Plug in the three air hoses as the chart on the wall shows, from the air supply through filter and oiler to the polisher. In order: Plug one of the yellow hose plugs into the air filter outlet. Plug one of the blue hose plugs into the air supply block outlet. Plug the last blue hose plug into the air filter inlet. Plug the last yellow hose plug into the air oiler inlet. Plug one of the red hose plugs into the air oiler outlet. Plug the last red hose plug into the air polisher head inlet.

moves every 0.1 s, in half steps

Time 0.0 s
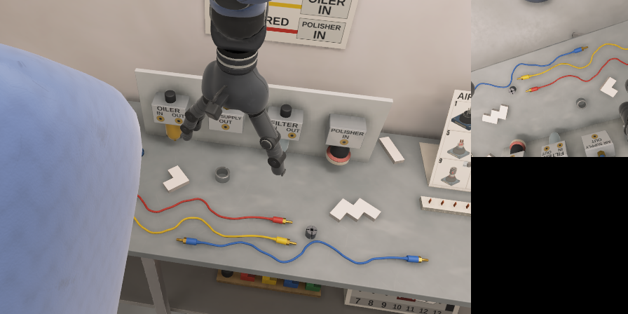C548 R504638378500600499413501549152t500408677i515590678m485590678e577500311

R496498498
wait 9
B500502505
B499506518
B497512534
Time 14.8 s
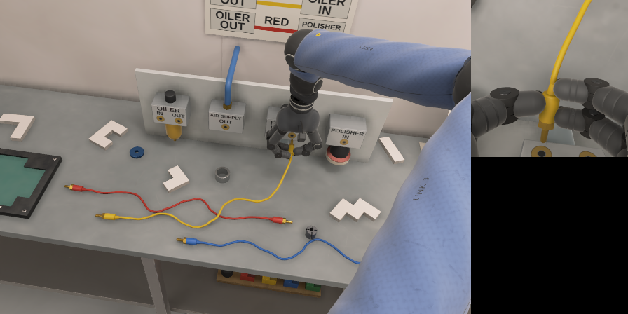C548 R547718447500600499400500505007t500485658i515513659m485515659e592586358

hold
R498498510494498500500
R499498520490498500500
R497498524492500500500
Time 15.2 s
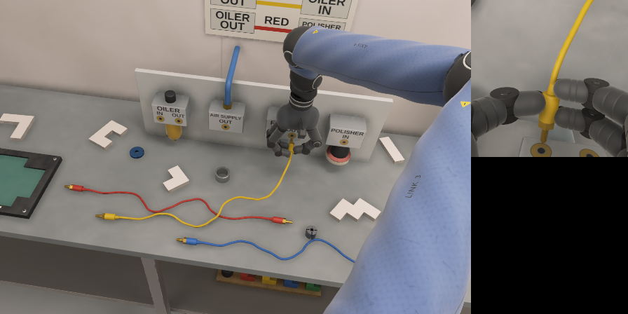C548 R547718450499600495400500504007t500485658i515513659m485515659e588587361

R499498518
R500496512
R500494512
hold
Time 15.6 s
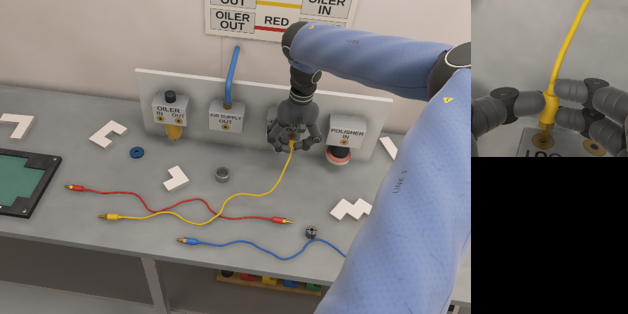C548 R547719453499600494400500505007t500485658i515513659m485515659e585588364

hold
hold
R498496506
R501496514
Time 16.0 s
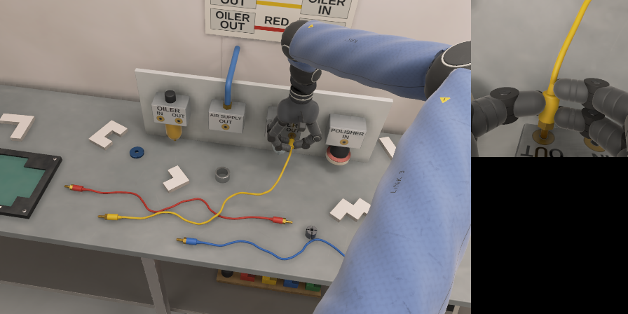C548 R547719455499600494400500505007t500485658i515513659m485515659e584588364

R501496520
R501496520
R501496520
R501496520
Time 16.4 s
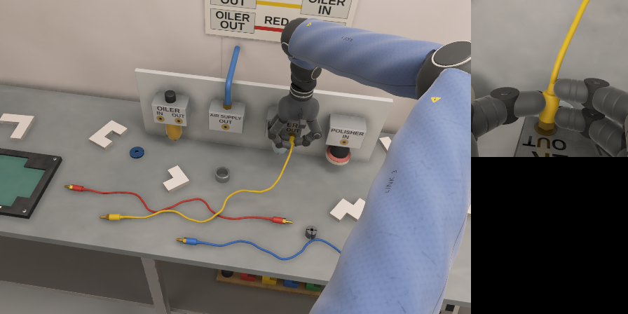C548 R548718457500600494400500504007t500485658i515513659m485515660e582589366

R501496518t500521485i500482490m500480489
R498498510
R498498502e492498504
R496498496e496498502
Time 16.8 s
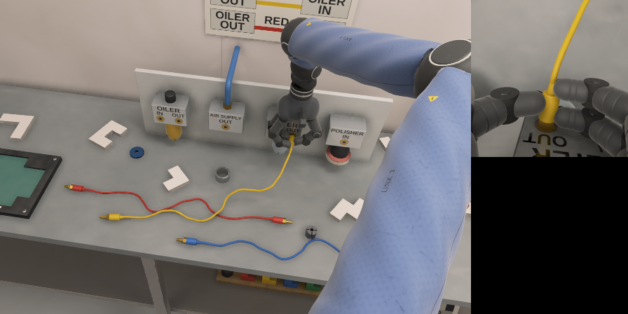C548 R548719458499600494400500504007t500485658i515513659m485515660e581589366

R496496494
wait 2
R496496496i500483490
Rt500514491i500490494m500487493
R496498498t500500499i500503499m500500498
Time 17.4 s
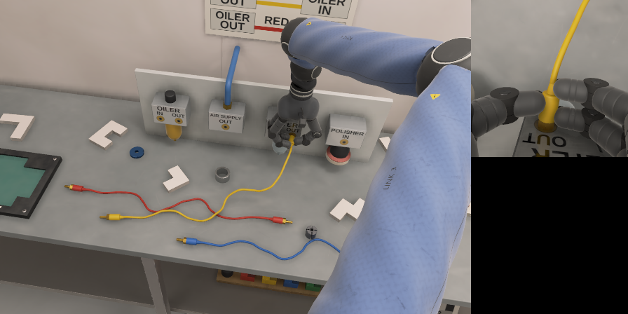C548 R548719458499600494400500505007t500484658i515513659m485515660e582588366

Rt500489500i500512500m500510500
R498498498t500487501i500514501m500511500
Rt500487502i500512502m500511501
Rt500495501i500505501m500505501
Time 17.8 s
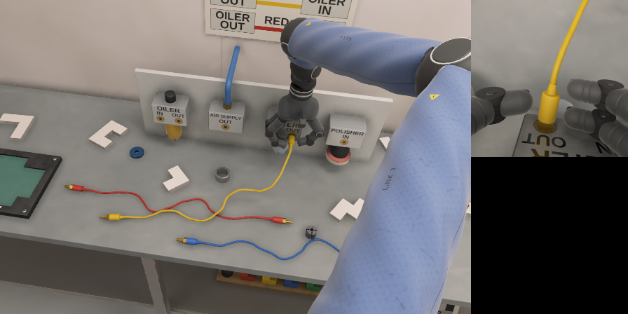C548 R548719458499600494400500504032t500471659i515526660m485526660e581588366

Rm500501500
Rt500502499
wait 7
R496496496
hold
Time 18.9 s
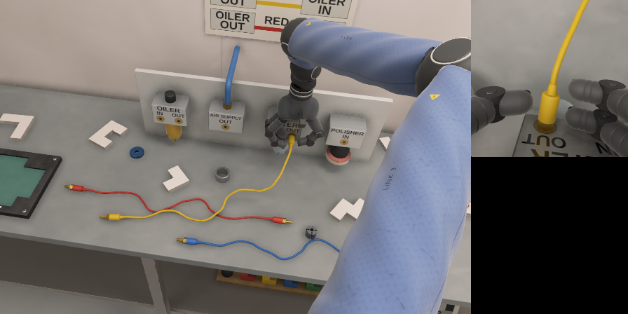C548 R548719457499600494400500504031t500473658i515526660m485526660e581588366

hold
hold
R495472484i500499500m500499500
R493446468500498500500t500503499i500497499m500497499
R482430453500494500500t500501500i500499500m500499500
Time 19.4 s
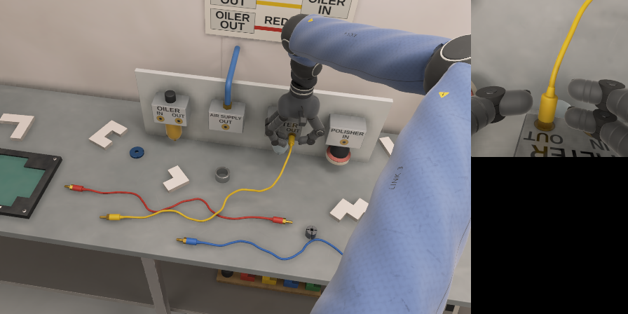C548 R547714455500600494400500504030t500473658i515525660m485526660e584585363

R470438443500486500500
R454464442500476500500t500499501e509470484
R442492444500468500500e500482494
R436510444498464500500e494490500
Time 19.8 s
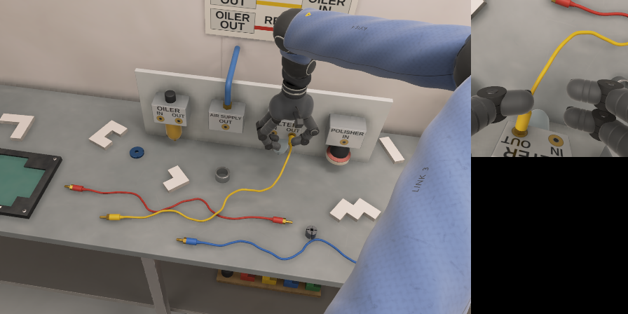C548 R539706443501600495401500488029t500473659i515525660m485525660e588577358

R434512447500462500500e494494502
R436512446500462502500e494496502
R436512444500464502500
R436512444500464502500
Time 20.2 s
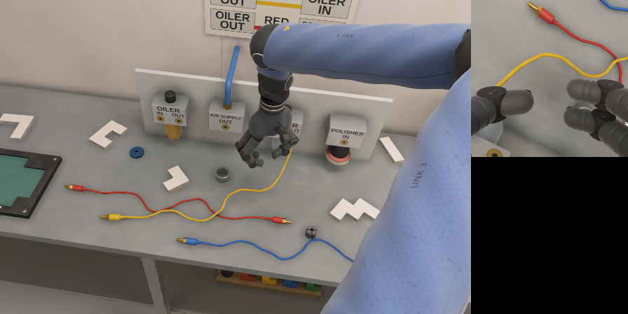C548 R526709432502600496407500462029t500473659i515525660m485525660e587575358

R434512445500462500500
R436514446500462500500
R434514447500464502500e484498511
R436514446500464502500e482496511
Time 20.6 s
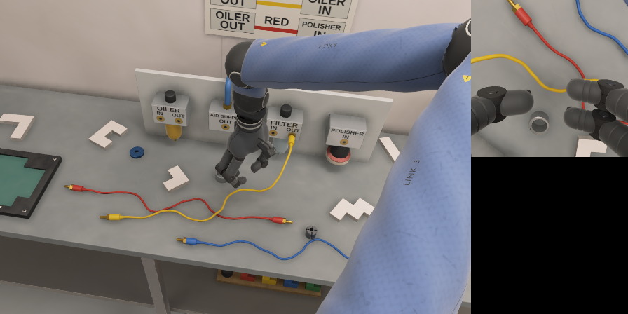C548 R513713421502600497421500439029t500473659i515525660m485525660e583574360

R436512444500464502500e480498513
R436514444500462502500e479502515
R436514444500462502500
R436516446502464502500
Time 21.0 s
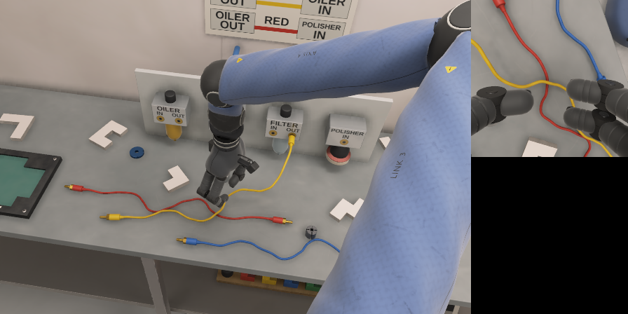C548 R500716410502600498441500419029t500473659i515525660m485525660e578572363

R436520446500464502500
R438526448500462502500
R442532450500464502500e465516523
R446542454500464502500
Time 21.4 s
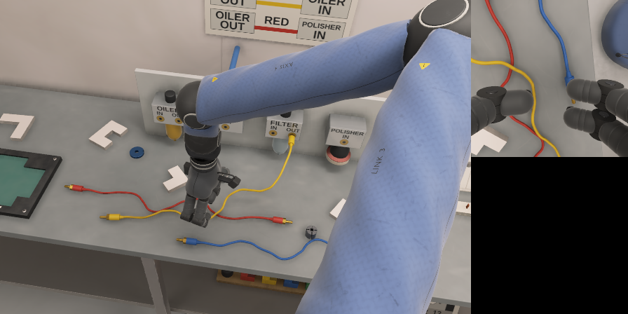C548 R488722399501600499464500407029t500473659i515525660m485525660e571574367

R454550462500464502500
R469556473500470502500
R481552485500480502500
R492530492500490500500
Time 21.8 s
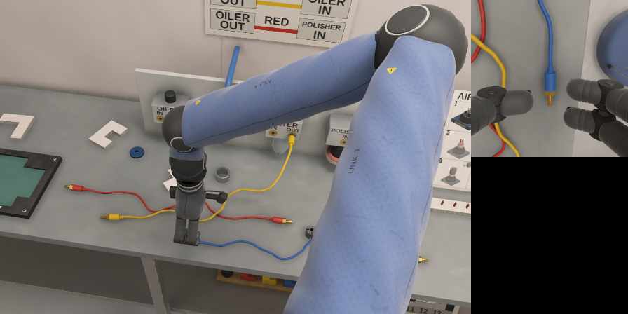C548 R481733394500600499485499401029t500473659i515525660m485525660e565581372

hold
R498496498
hold
R498502498
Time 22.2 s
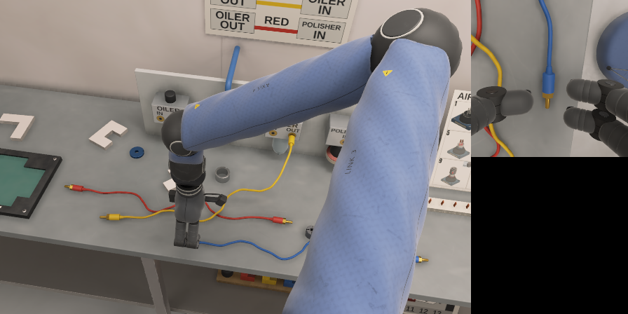C548 R481734393500600499486499401029t500473659i515525660m485525660e565582373

R498530500502498500500
R498560498e518578511
R498570496e520588511
R500564498500498500500t500503500i500498500m500497500
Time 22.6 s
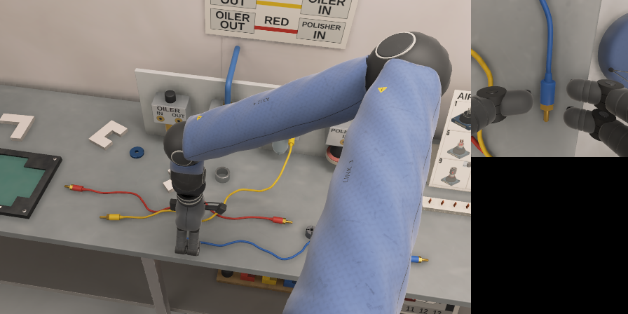C548 R481745393500600500487500401029t500473659i515525660m485525660e566594375

R498546498t500504498i500497499m500497499e506550506
R496528496t500502500i500498500m500498500e512544502
R498512496502500500500t500504498i500497499m500497499
R498502498t500498501i500500501m500501501
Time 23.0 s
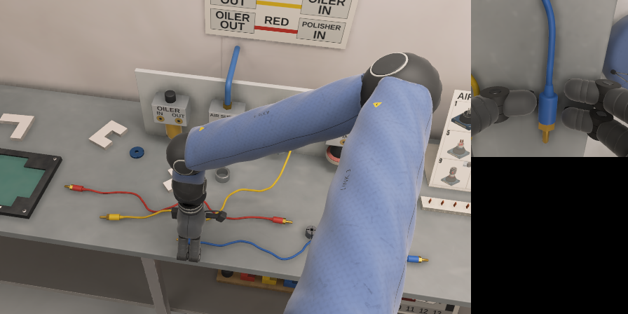C548 R481752393500600500488500401023t500477658i515523659m485522659e567602376

Rt500503499i500497499m500497499
Rt500502501i500497501m500497501
Rt500504501i500496501m500496501
Rt500503501i500496501m500496501
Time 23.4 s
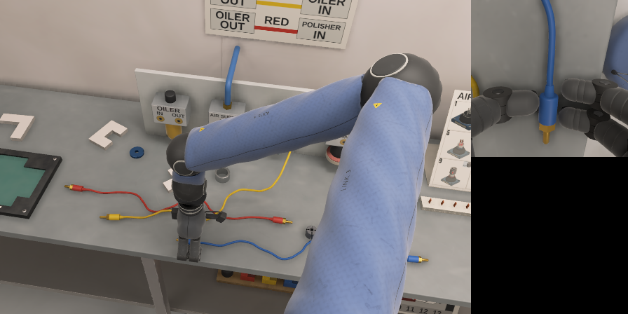C548 R481752393500600500488500401018t500479658i515519660m485519660e567602376

Rt500503500i500496500m500496500
Rt500499500i500495500m500499500
Rt500498500i500495500m500501500
Ri500495500m500501500
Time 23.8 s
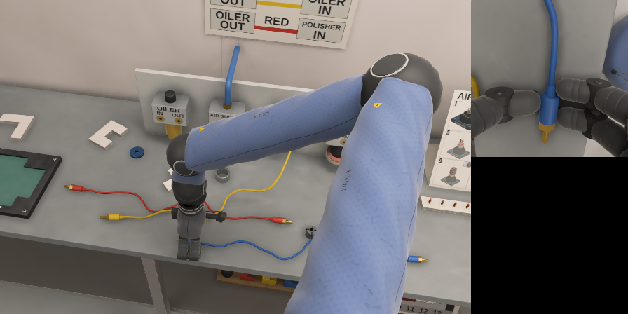C548 R481752393500600500488500401014t500480659i515514660m485518660e567602376

Ri500495500
Rt500501500i500501500
Rt500510496i500495497m500493497
Rt500518490i500489493m500486493
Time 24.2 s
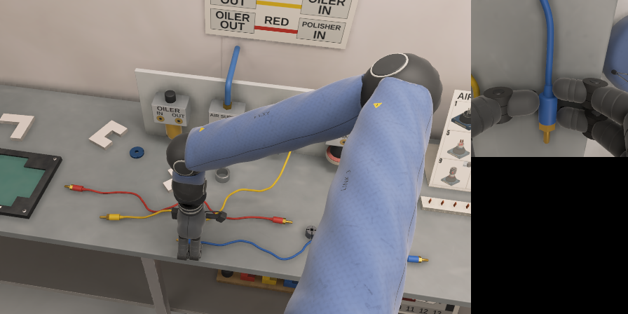C548 R481752393500600500488500401012t500480658i515512660m485518660e567602376

Rt500523486i500482490m500481490
hold
Rt500521487i500482490
Rm500482491
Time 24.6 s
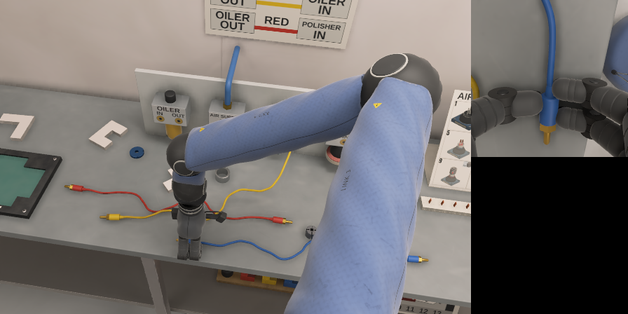C548 R481752393500600500488500401008t500483658i515511659m485516659e567602376

hold
Rm500481490
hold
R498494498
R498474498500502500500
R498448500500506500500
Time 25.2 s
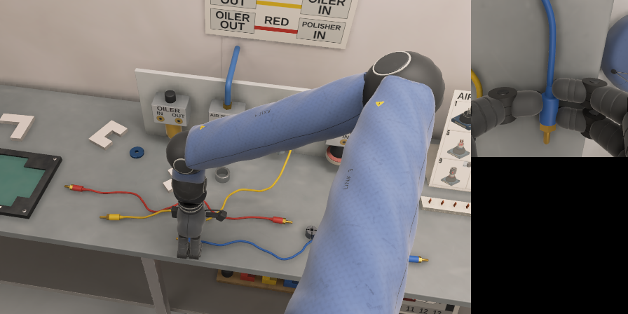C548 R481749393500600500487500401008t500483658i515511659m485516659e567601376

R498424502500518500500
R500414504500532500500e517452483
R500410508500538500500e517448481
R498408508500538500500e515452481
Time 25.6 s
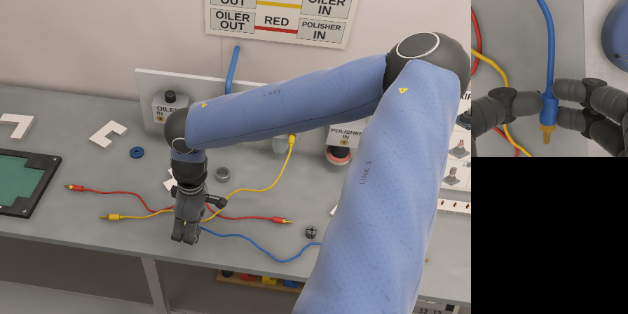C548 R481731395500600501466501406008t500483658i515511659m485516659e571591372

R500408508498540500500e517452479
R500408510498540500500
R500408512498540500500
R502410512498538498500
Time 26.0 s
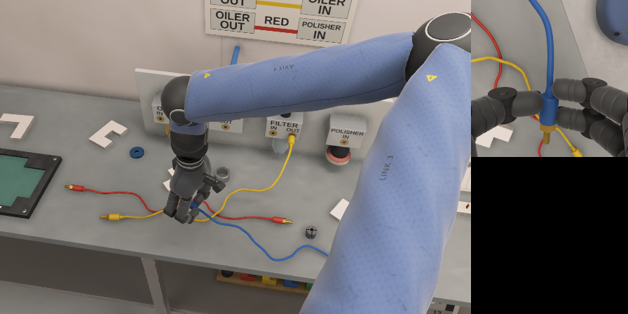C548 R482712397499600500440500420008t500483658i515511659m485516659e575580367

R507414522500538498500e509456480
R507420536500538500500e505460482
R514438553498540500500e504476488
R521458569498540500500e500492496
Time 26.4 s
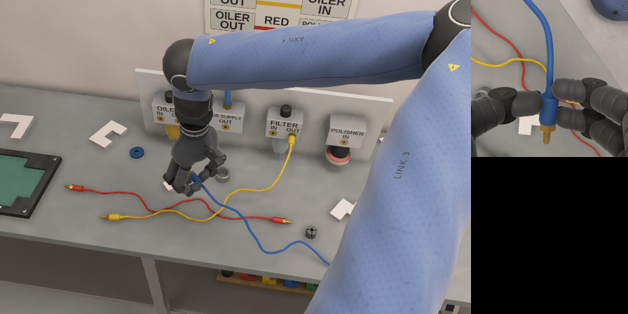C548 R485698406500600500420500440008t500483658i515511659m485516659e576572363

R523488577500540498500
R523508581500538498500
R523526577500538498500
R523534575502540500500
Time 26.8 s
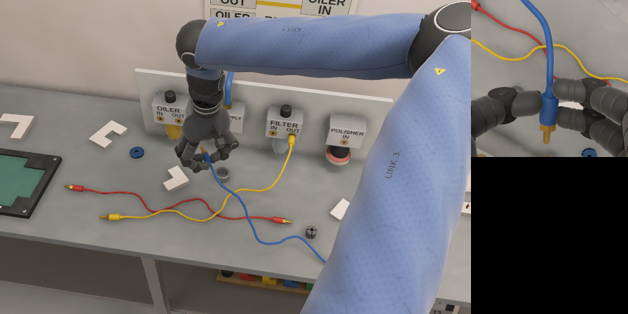C548 R490701423500600499406500465008t500483658i515511659m485516659e575576366

R521540571502540500500e487542521
R521544571502538500500e481542523
R517548569502538498500
R515552567502540498500
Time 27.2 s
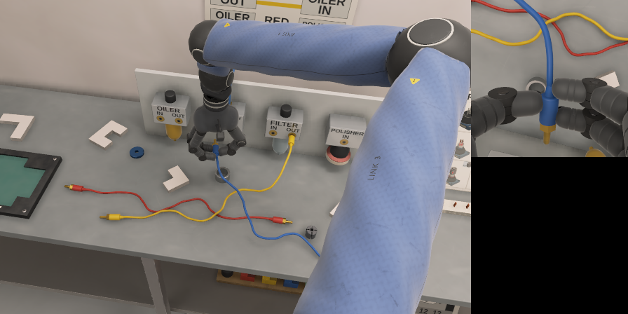C548 R494711438500600498400500493008t500483658i515511659m485516659e571584370

R513552568502540500500
R511546566502536500500
R508530562502522498500
R506514554504510498500e465520519
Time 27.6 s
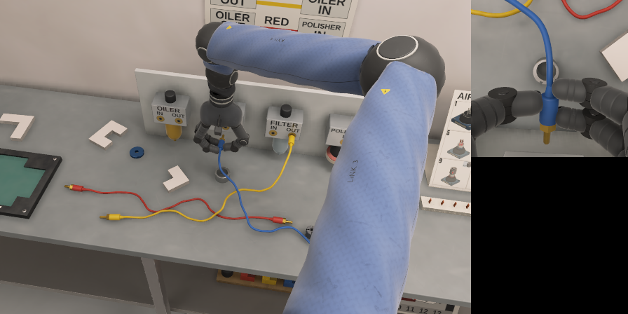C548 R497719452500600498401500514008t500483658i515511659m485516659e565594376

R501502532e478508511
Re492504504
hold
hold
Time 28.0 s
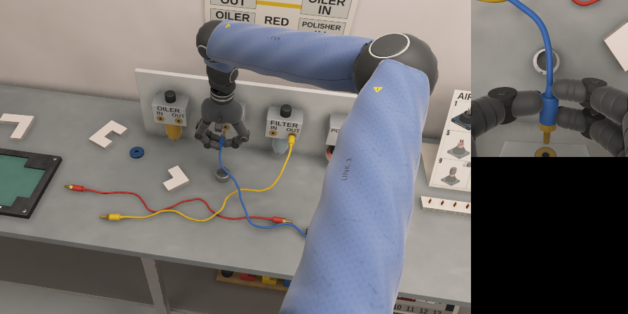C548 R497719455500600500401500515008t500483658i515511659m485516659e563594377

hold
R498496508
R499496516498500500500
R501496518
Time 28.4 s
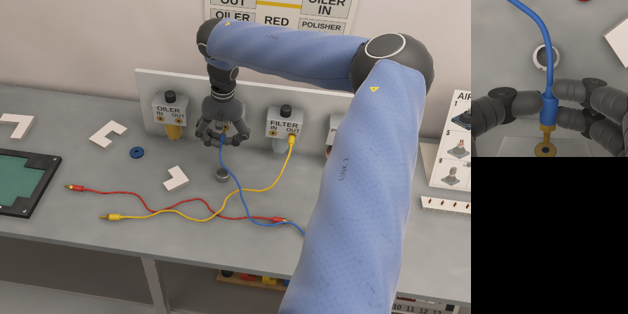C548 R497719457500600499401500515008t500483658i515511659m485516659e561595377

R501498514
R500496512
R500496512
R500496508
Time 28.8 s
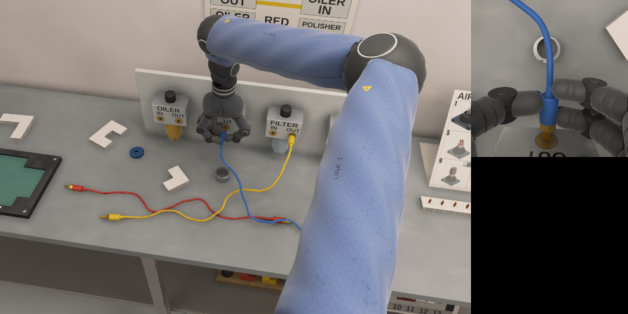C548 R498719461500600498401500514008t500483658i515511659m485516659e559595378

R498498502
hold
hold
R500496506
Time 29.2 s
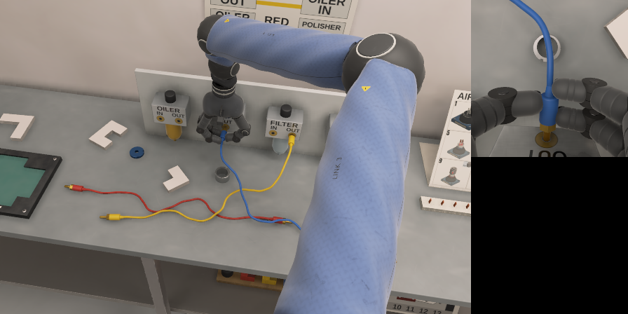C548 R498719461500600499401500514008t500483658i515511659m485516659e559595378

R501496514
R501496518
R501498520
R501498520
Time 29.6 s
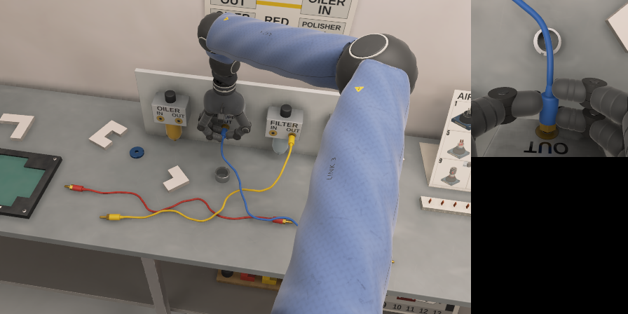C548 R498720464500600498401500514008t500483658i515511660m485516659e557596379

R501496520
R501496518
R500496510
R498496502
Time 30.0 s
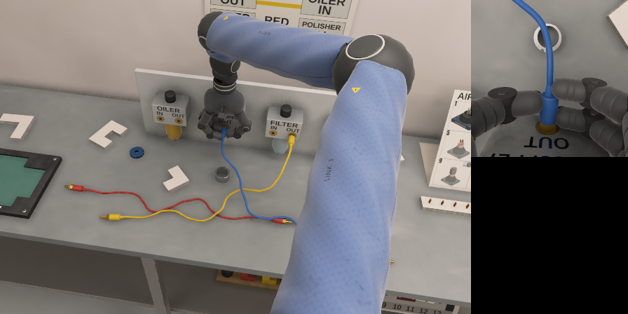C548 R499719465500600499401500514008t500483658i515511659m485516660e556597380

R498496496
R498496494
hold
hold
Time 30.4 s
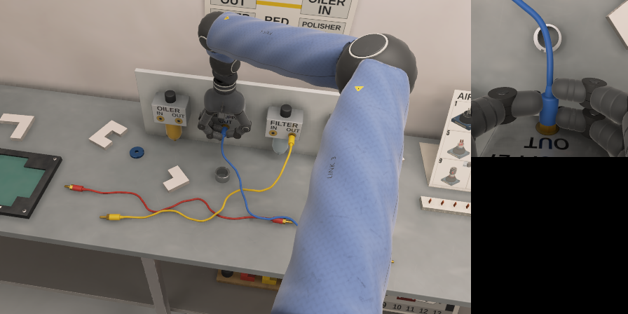C548 R499719465500600499401500514008t500483658i515511659m485516660e557596379

Rt500519488i500484491m500483491
Rt500508495i500496496m500494496
R498496498t500494501i500510500m500506500
Rt500489502i500515500m500510500
Rt500488503i500515501m500510501
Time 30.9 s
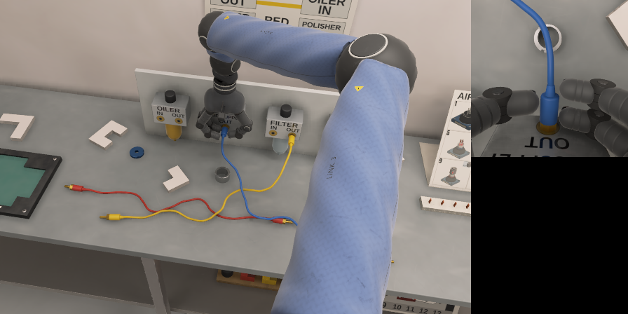C548 R499719465500600499401500514023t500476659i515521659m485522660e556596379

R496498498t500493501i500509501
Rt500498499i500503500m500502500
hold
Rt500501499i500499500
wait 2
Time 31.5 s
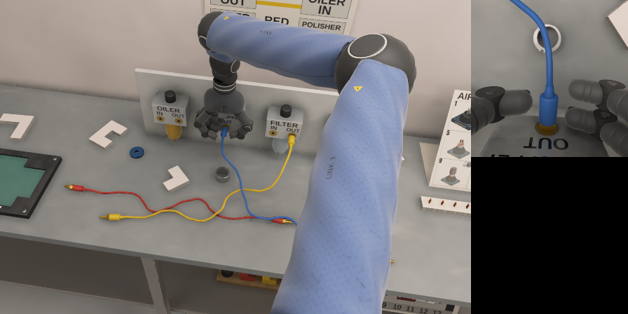C548 R498719465500600499401500515031t500473658i515526660m485526660e556596379

hold
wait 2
R495472482m500499500
R497446466e518466487
R508430448500506500500e539456476
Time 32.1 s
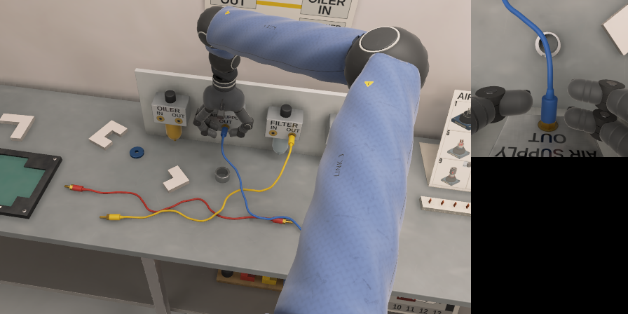C548 R498713460500600499401500515031t500473658i515526660m485526660e559592378

R523434435498516500500e559466468
R551462432498526502500e579486461
R573492435498534500500
R586512437498538500500
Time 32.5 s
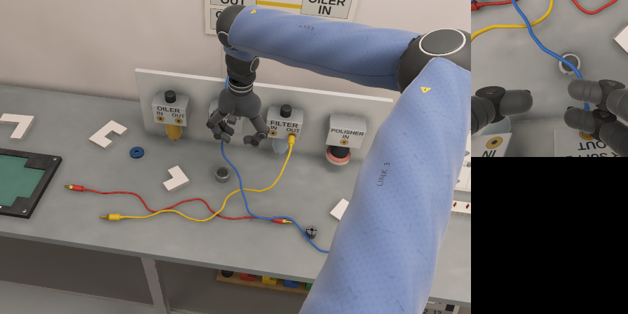C548 R511707447500600499406500534030t500473658i515526660m485526660e575587369

R586512439498538500500
R586512437498538500500e580498447
R586510437500538500500e570482445
R584508437500538500500e574494441
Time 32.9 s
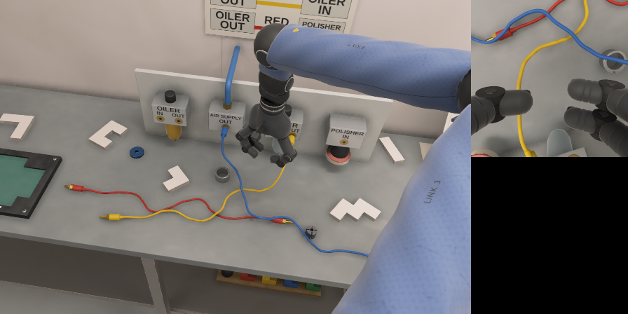C548 R529710434500600500419500559030t500473658i515526660m485526660e593587357

R584510437498538500500e578514439
R586512439498538500500e576520437
R588512439500538500500e573520433
R586512439500538500500e571518429
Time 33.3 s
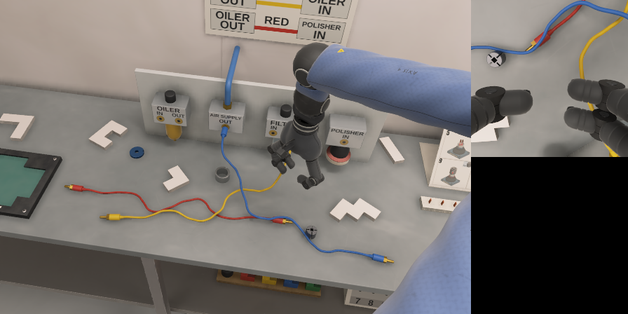C548 R548713422499600500439500579030t500473658i515526660m485526660e610589343

R586510439500538500500
R584508437498538500500
R586510437498538500500
R586512439500538498500e557518422
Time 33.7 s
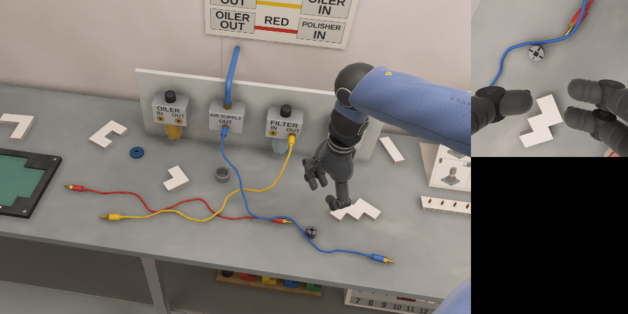C548 R566715409499600500463500593030t500473658i515526660m485526660e624593327

R584512439500538498500
R584510439500538498500
R586512437498538500500
R586518439498538500500e543526420
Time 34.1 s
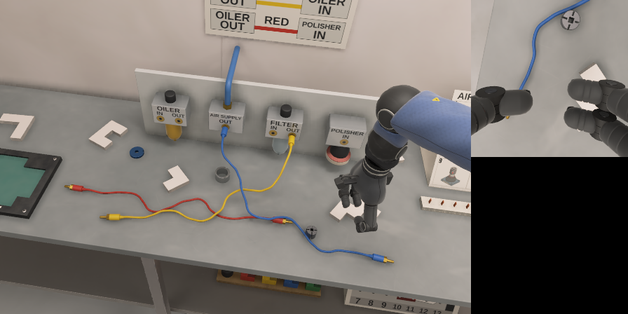C548 R585718396499600500490500599030t500473658i515526660m485526660e635598309

R584524441500538500500e537524422
R576538445500538498500e533528429
R566552449500536498500
R547560464500530498500
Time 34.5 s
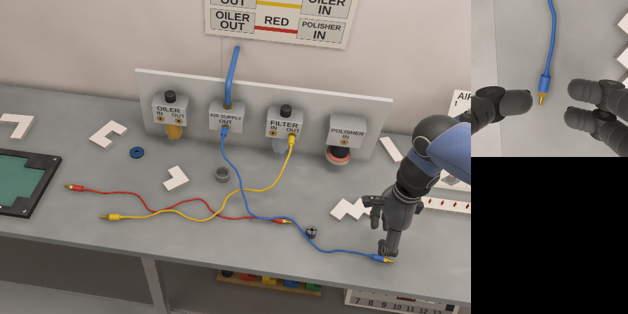C548 R600728386499600500516500599030t500473658i515526660m485526660e642603294

R525558479500522498500
R508534492500512498500
R500512496
hold
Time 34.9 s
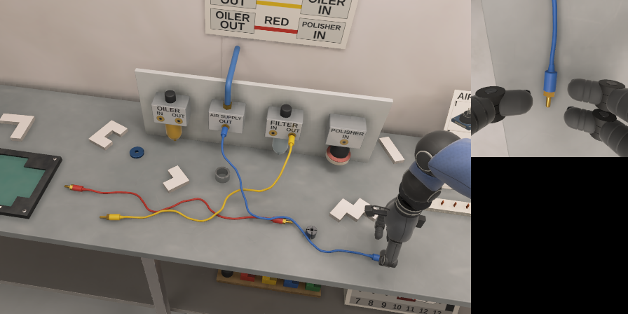C548 R603735384500600500524500597030t500473658i515526660m485526660e643608292

hold
R496528500
R494560504500502500500
R496572504500504500500
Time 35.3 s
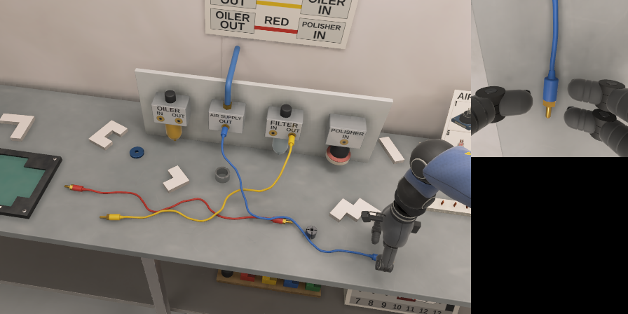C548 R602743385500600500525500597030t500473658i515526660m485526660e642610295

R496558502t500503500i500497500m500497500
R496540498t500505498i500496499m500496499
R498524496t500503500i500497500m500497500
R498510496t500505498i500496498m500496498
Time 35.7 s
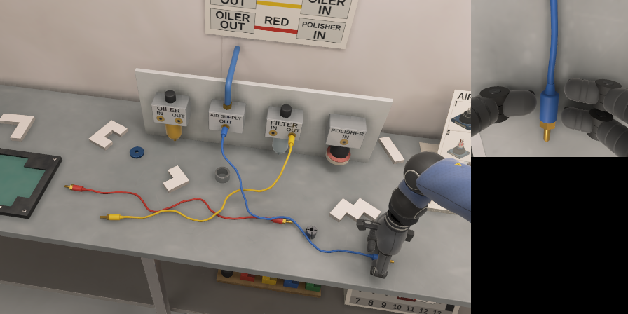C548 R602752385500600500526500597023t500476658i515523660m485522659e642615297

R498502498t500510495i500491496m500491496
Rt500501500i500498500m500499500
Rt500499502i500499502m500499502
Rt500494504i500498503m500504503
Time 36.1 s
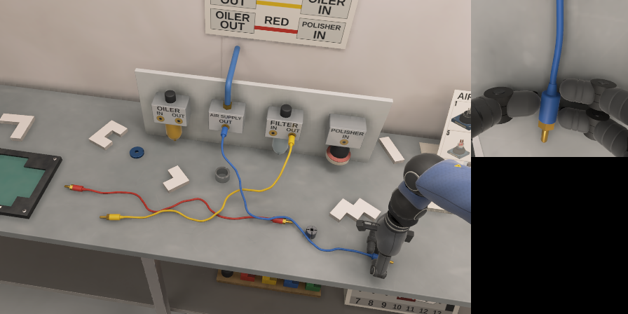C548 R602752385500600500526500597017t500479657i515519659m485519659e642615297

hold
Ri500496501
Ri500495500
Ri500495500
